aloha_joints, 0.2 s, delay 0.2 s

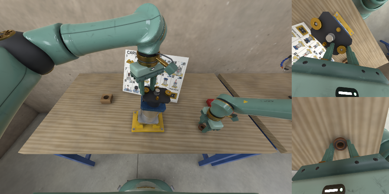R joints 100 62 -124 113 -123 70 -56, 410 -325 15, 0 0 -100, -100 -1 0, 40. L joints 108 11 -85 92 140 -120 -23, 451 -4 271, 0 1 -100, -55 83 1, 39. Torso joints 291. Base. Head 0 48. Camera 164 2 545, 67 0 -74, 0 -100 0
[1.893, 0.189, -1.484, 1.611, 2.448, -2.090, -0.405, 0.35, 1.739, 1.088, -2.158, 1.965, -2.152, 1.224, -0.975, 0.37, 0.291, 0.000, 0.000, 0.000, 0.001, 0.839]

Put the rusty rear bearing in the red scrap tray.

[1.981, 0.105, -1.572, 1.520, 2.466, -1.970, 0.042, 0.34, 1.731, 1.086, -2.159, 1.955, -2.149, 1.215, -0.978, 0.28, 0.293, 0.000, 0.000, 0.000, 0.001, 0.839]
